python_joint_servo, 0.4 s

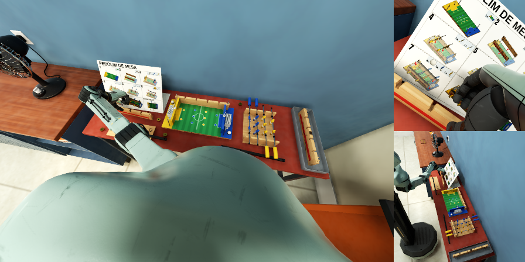R joints -69 53 43 -33 -79 65, 448 675 89, 0 -1 -100, 99 10 0, 36, tips 20 28 148, 30 84 150, 8 84 150, -13 49 80. Torso joints 645. Base. Head 20 62. Camera 90 23 786, 44 16 -88, 34 -94 0
arm.servo_j([-1.203, 0.922, 0.743, -0.581, -1.379, 1.129])
arm.gripper.move(0.036)
arm.move_thumb(0.020, 0.028, 0.148)
arm.move_index(0.030, 0.084, 0.150)
arm.move_middle(0.008, 0.084, 0.150)
arm.move_ring(-0.013, 0.049, 0.080)
torso.move(0.645)
base.move(0.000, 0.000, 0.000)
head.move(0.350, 1.083)

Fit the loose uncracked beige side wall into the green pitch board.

arm.servo_j([-1.201, 0.914, 0.747, -0.581, -1.367, 1.136])
arm.move_thumb(0.020, 0.029, 0.148)
arm.move_index(0.030, 0.083, 0.150)
arm.move_middle(0.008, 0.083, 0.150)
